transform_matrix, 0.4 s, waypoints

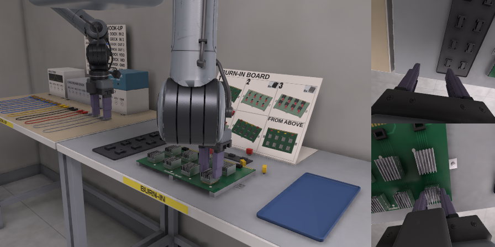R 245 -128 47, 0 0 -100, 0 -100 0, 33. L 239 371 123, 0 0 -100, 0 -100 0, 60. Base. Camera -408 -631 403, 71 65 -26, 68 -74 1
right matrix: 1.000 0.001 0.004 0.245 0.001 -1.000 -0.004 -0.128 0.004 0.004 -1.000 0.047; gripper: 0.033
left matrix: 1.000 0.002 -0.002 0.239 0.002 -1.000 -0.004 0.371 -0.002 0.004 -1.000 0.123; gripper: 0.060
base: 0.000 0.000 0.000

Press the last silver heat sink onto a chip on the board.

right matrix: 1.000 0.001 0.006 0.245 0.001 -1.000 -0.004 -0.129 0.006 0.004 -1.000 0.039; gripper: 0.000
left matrix: 1.000 0.002 -0.002 0.240 0.002 -1.000 -0.004 0.371 -0.002 0.004 -1.000 0.123
